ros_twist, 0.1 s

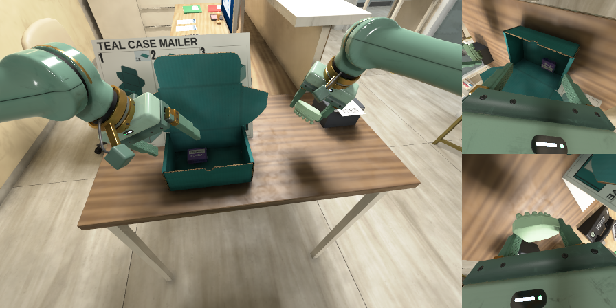R 621 -280 129, 35 15 -93, 52 79 32, 69. L 508 67 162, 28 -47 -83, 13 88 -46, 100. Base. Head -8 48. Camera 193 -11 461, 66 -9 -74, -14 -99 0

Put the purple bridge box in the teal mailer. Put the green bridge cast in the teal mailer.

right_twist: {linear: {x: -0.132, y: 0.124, z: 0.046}, angular: {x: 0.83, y: 0.42, z: -0.34}}
right_gripper: {position: 0.060}
left_twist: {linear: {x: 0.004, y: -0.015, z: 0.032}, angular: {x: -0.81, y: -0.14, z: -0.16}}
left_gripper: {position: 0.100}
cmd_vel: {linear: {x: 0.000, y: 0.000}, angular: {z: 0.00}}
head: {pan: 0.00, tilt: 0.00}
